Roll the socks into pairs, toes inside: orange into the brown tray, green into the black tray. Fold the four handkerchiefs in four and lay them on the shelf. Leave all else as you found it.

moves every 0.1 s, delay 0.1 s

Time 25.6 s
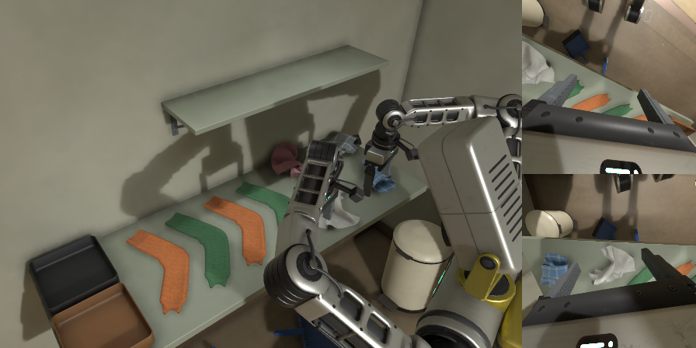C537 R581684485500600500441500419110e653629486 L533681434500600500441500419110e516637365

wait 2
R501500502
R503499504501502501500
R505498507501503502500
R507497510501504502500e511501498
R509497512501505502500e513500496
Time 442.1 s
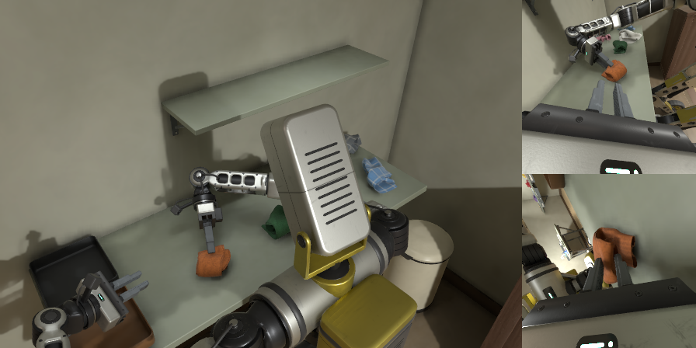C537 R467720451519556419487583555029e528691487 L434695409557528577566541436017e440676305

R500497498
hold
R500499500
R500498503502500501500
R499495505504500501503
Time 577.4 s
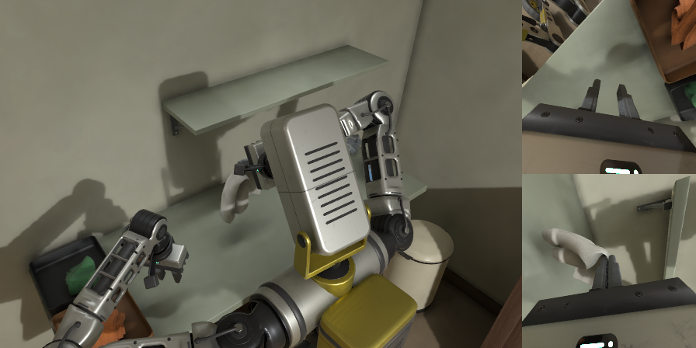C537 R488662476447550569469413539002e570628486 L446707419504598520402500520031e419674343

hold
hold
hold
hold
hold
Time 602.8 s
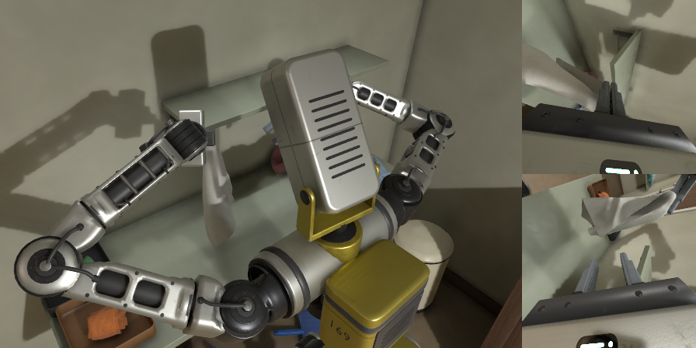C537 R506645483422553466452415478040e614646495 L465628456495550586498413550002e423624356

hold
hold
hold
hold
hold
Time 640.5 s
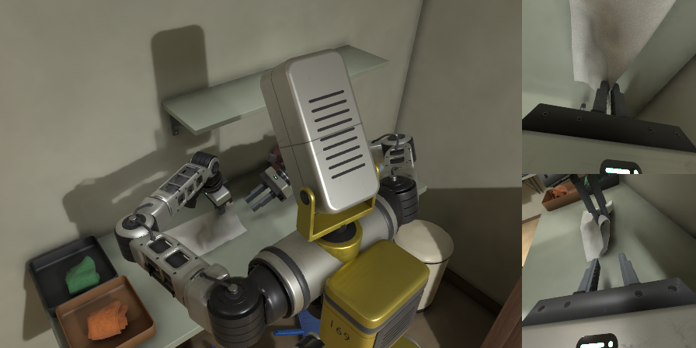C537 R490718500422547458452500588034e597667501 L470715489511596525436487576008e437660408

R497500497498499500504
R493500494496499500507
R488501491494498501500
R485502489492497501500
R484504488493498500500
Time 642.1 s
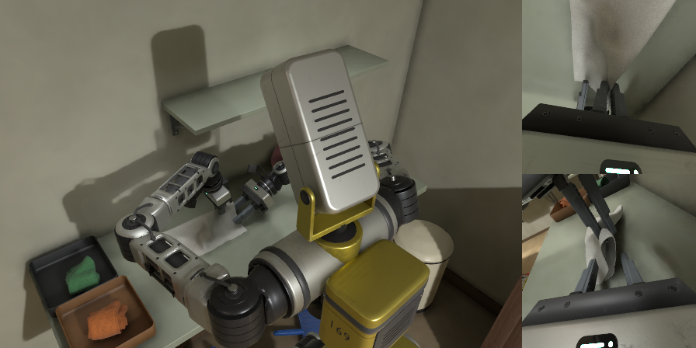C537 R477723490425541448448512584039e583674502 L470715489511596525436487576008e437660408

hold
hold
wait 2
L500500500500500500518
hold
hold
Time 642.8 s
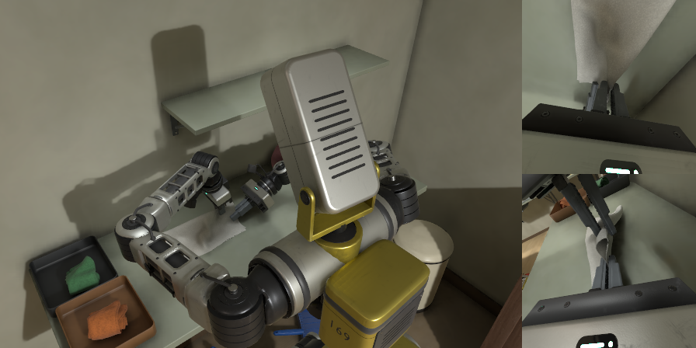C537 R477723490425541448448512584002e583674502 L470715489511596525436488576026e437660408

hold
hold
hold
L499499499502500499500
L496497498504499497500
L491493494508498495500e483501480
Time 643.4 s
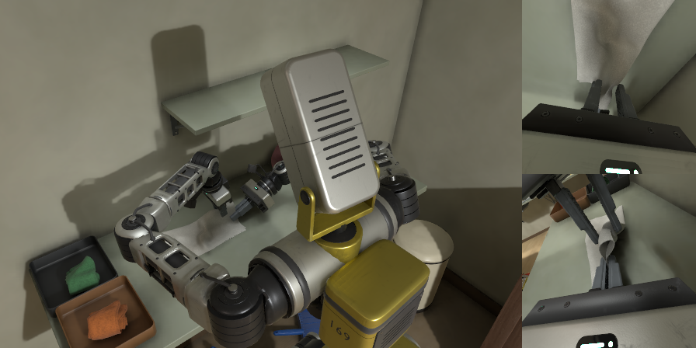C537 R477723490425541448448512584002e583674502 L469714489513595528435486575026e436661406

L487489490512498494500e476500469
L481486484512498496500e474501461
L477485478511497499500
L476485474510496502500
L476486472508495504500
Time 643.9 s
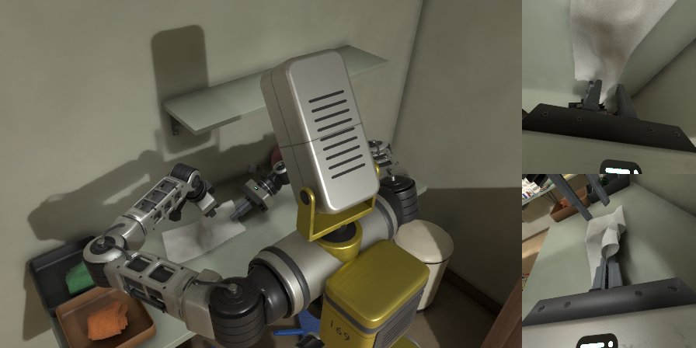C537 R477723490425541448448512584002e583674502 L459707479514586549431473567026e423661385

R500496499501500499500e500493502 L476487471507496504500
R499491496503500498500e500485504 L477489470506497504500
R498483493507500496500e502478505 L477491469504498504500
R497476490511501494500e501467506 L477491468503498504500
R497473488513501492500e497457506 L477492467502498505500
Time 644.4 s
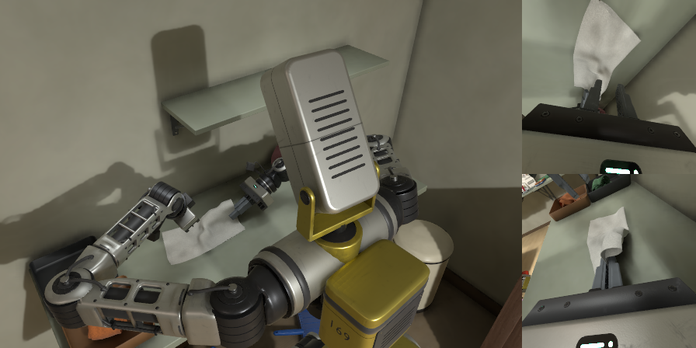C537 R476717488427548451448508585002e583664504 L447701463505582558430462560026e418658362

R497473487513500491500 L478493467501498505500
R498476487513500491500 L479494467501498505500
R498477487514501491500 L479494466500499505500
R498478486514501491500e479440491 L481496469499499505500
R499479487514501491500e476442485 L486498476498499504500
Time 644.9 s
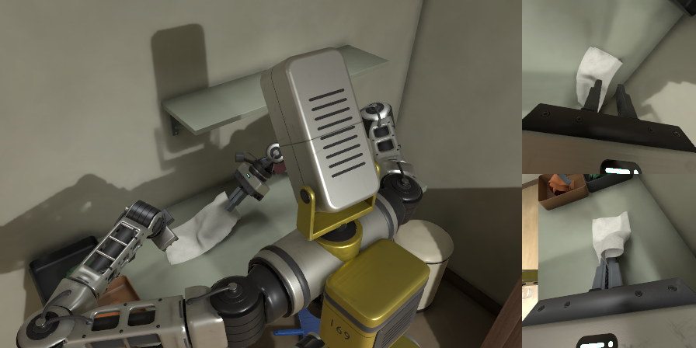C537 R475703480436570468450493586002e575635504 L435697444495580559432454557026e419656340

R500479489514501491500e480452483 L492499485498499502500
R500479489514501491500e482461482 L497499494
R499479489514501491500e483467482 L499500499
R499479489514501491500e483470481
R500478490514501491500
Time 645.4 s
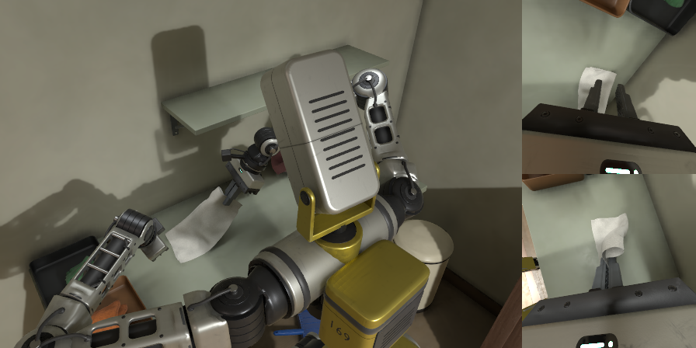C537 R475692474449586491449478583002e566613493 L432697439492581558433453557026e420655337

R500478490514501491500
R500478490514501491500
R500478490514500491500
R500478491514500491500
R500478492514501491500
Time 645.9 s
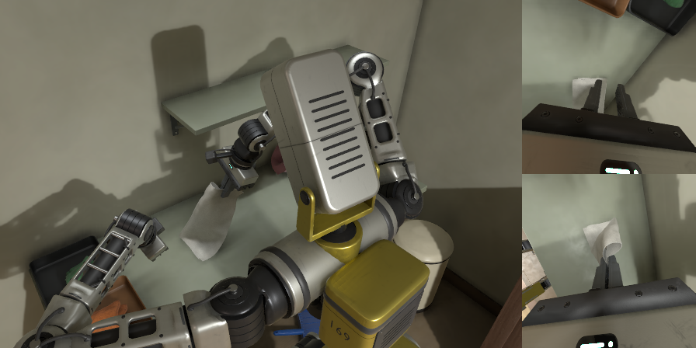C537 R475679468464592516445465576002e556599479 L432697439492581558433453557026e420655337

R500478492514501491500
R501478492514501491500
R501477492514500492500
R501478493514500492500
R501481494512501492500e488490471
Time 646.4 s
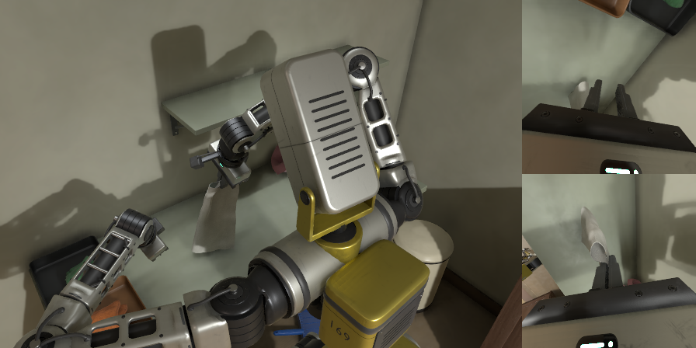C537 R475667464479588542439455565002e549591463 L432697439492581558433453557026e420655337

R501485495510501494500
R501490497506500496500
hold
R500500500501500500500
hold
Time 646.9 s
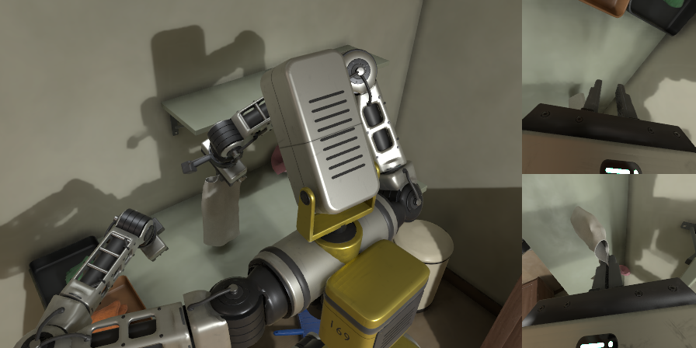C537 R476661462487584553436452560002e546589456 L432697439492581558433453557026e420655337

hold
hold
hold
hold
hold
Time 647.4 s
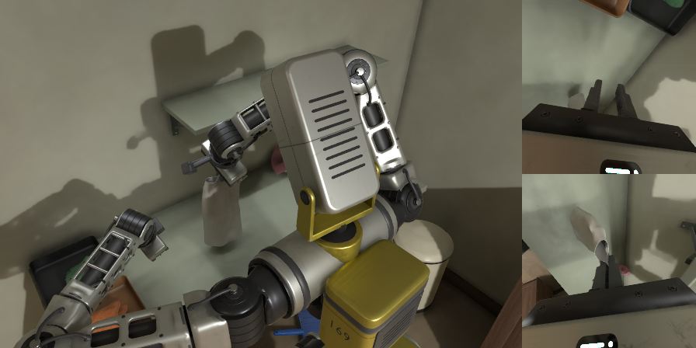C537 R476661462486584553436452560002e546589456 L432697439492581558433453557026e420655337

hold
hold
hold
hold
hold
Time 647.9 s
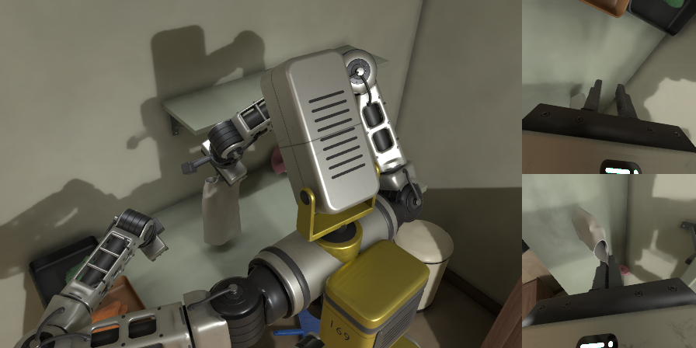C537 R476661462486584553436452560002e546589456 L432697439492581558433453557026e420655337

hold
hold
hold
hold
R501493502
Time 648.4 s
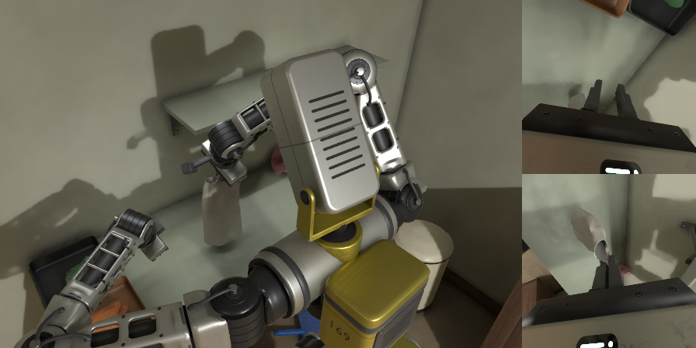C537 R476661462486584553436452560002e546589456 L432697439492581558433453557026e420655337

R503485503502499501500
R506476505503499503500e514497508
R508471506504499503500e518497510
R509469508505499503500e519497508
R508468508506498504500e518499510
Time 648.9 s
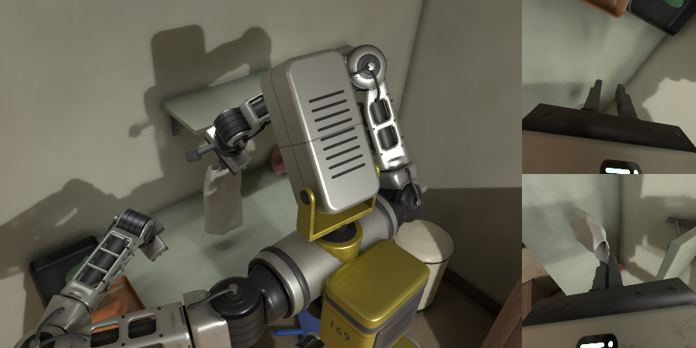C537 R479650465482580557437446556002e555587460 L432697439492581558433453557026e420655337

R508468509506498504500e517501512
R507469512505499504500e515503513
R505470515505499504500e515502510
R503472518506498504500
R499475521507498504500
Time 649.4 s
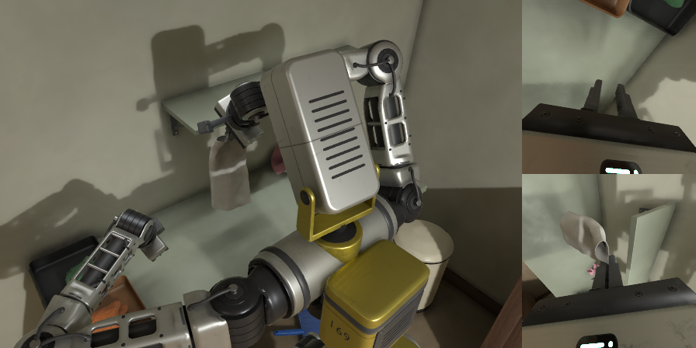C537 R482631472473571565441435547002e563588465 L432697439492581558433453557026e420655337

R494479525506498504500
R488487528505498504500
R485494529504499503500
R482497528503499503500
R481497527503499502500
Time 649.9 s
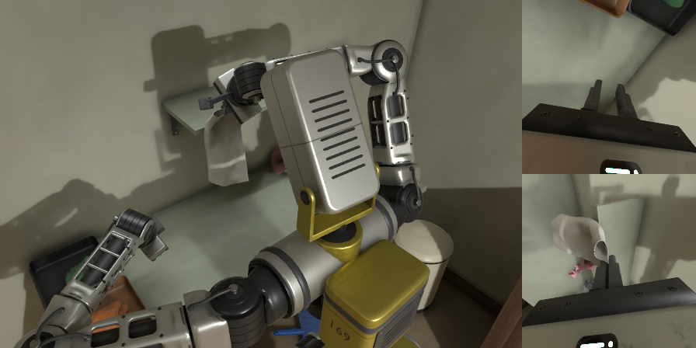C537 R476624487467564569444428540002e563590470 L432697439492581558433453557026e420655337

R481496527503499502500e489504504
R480494526502499502500
R480490525502499502500
R482489524
R486490519502500501500
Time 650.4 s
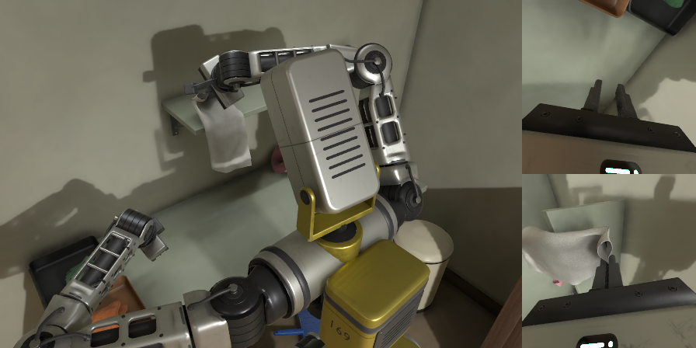C537 R466621500465561571445425537002e556594472 L432697439492581558433453557026e420655337

R490492513
R494496507
hold
hold
hold
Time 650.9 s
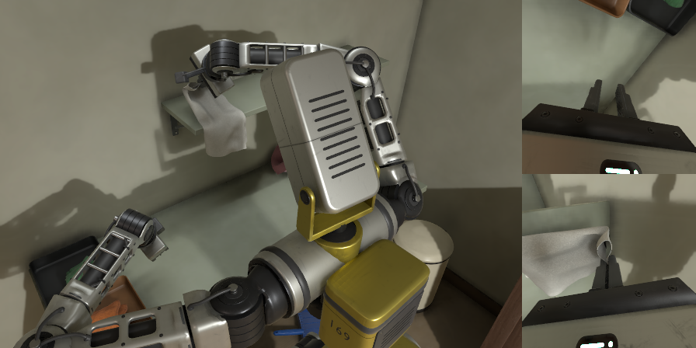C537 R462618505464560572446424536002e553595472 L432697439492581558433453557026e420655337

hold
hold
hold
hold
hold
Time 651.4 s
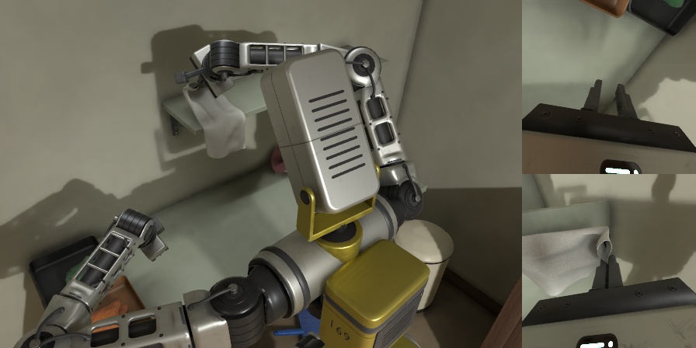C537 R462618505464560572446424536002e553595472 L432697439492581558433453557026e420655337

hold
hold
hold
hold
hold
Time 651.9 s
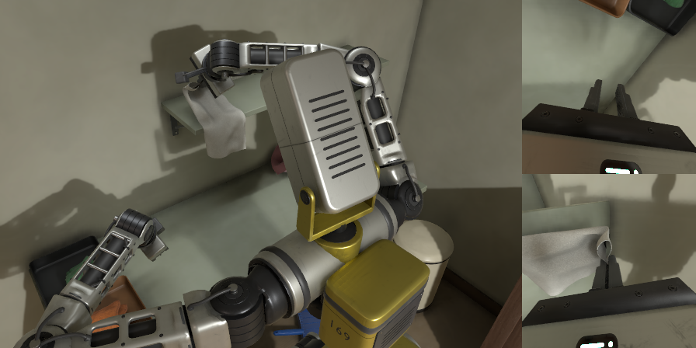C537 R462618505464560572446424536002e553595472 L432697439492581558433453557026e420655337

hold
hold
hold
hold
R498497503501499501500
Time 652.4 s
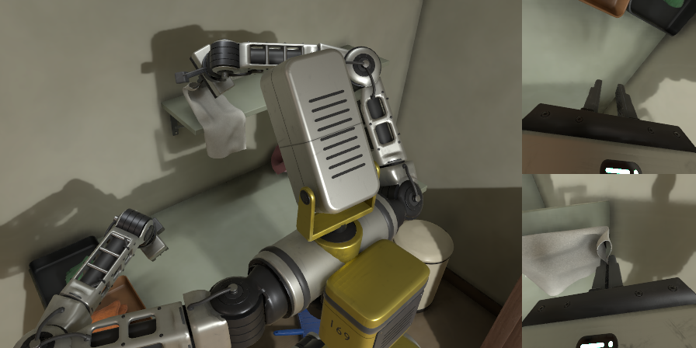C537 R462618505464560572446424536002e553595472 L432697439492581558433453557026e420655337

R495494506
R493490510501499501500
R491487512502499501500
R491485512
R491484511501500502500
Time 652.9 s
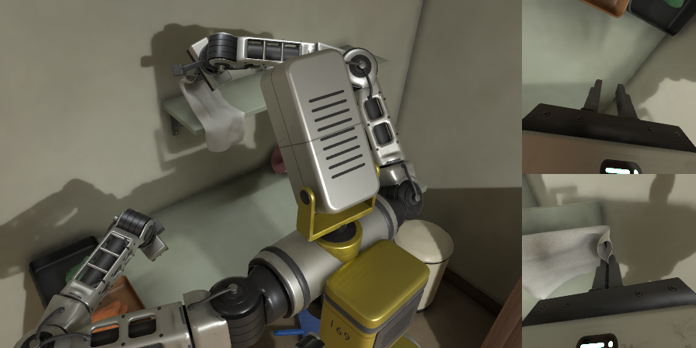C537 R458613510462558572446423534002e549596472 L432697439492581558433453557026e420655337

R492483510
R493483509
R494482507
R495482506
R497485505
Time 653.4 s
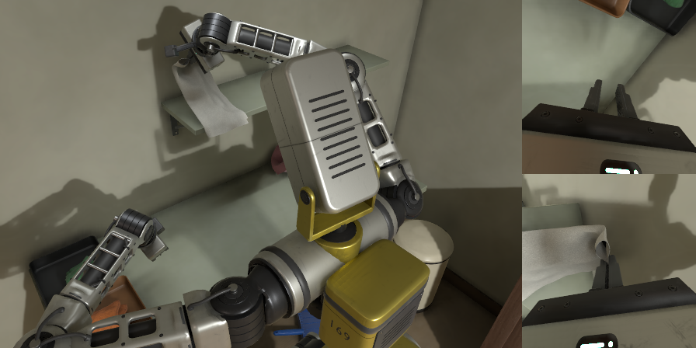C537 R454603515461557573448422533002e542597469 L432697439492581558433453557026e420655337

R498489503
R499494502
hold
R500500500
hold
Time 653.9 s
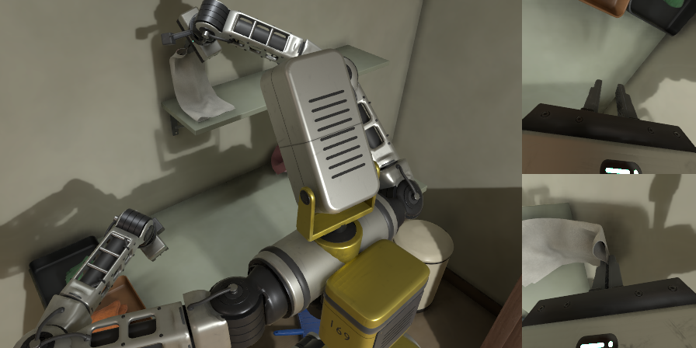C537 R454600516461557573448422533002e540598467 L432697439492581558433453557026e420655337

hold
hold
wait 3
R499504501
R498509503500500499500
R498515504
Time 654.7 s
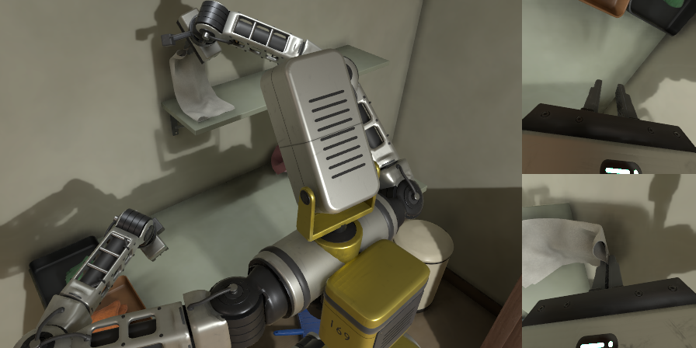C537 R453602517462557573447422533002e540598468 L432697439492581558433453557026e420655337

R499519503
R501520502
R501520500
R503520497499500499500
R505520494498501498500
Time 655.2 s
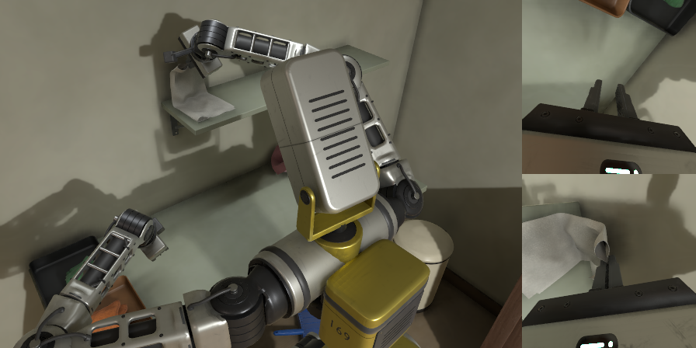C537 R454614516462558572446423534002e544599473 L432697439492581558433453557026e420655337

R508517491497501498500e508496500
R510514488497501498500e510495499
R512512486497501498500
R512512486497501497500
R511512486497501497500
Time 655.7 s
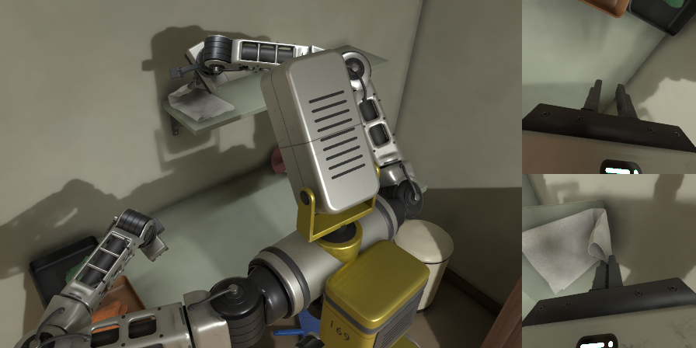C537 R459621510466562570444427538002e549597473 L432697439492581558433453557026e420655337

R510513486497501498500
R510514488497501498500
R509515489
R507513491498500499500
R504509494
